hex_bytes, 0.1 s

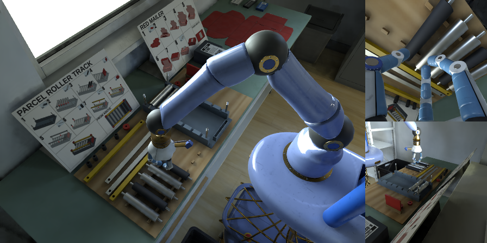R -70 810 438, -2 100 4, -41 2 -91, 26, tips 0 -39 147, 10 6 147, -10 6 147. Base. Camera 900, 0 79 61, 100 0 0

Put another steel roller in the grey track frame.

83687284780581C895D18800800800800800800800800800800800800
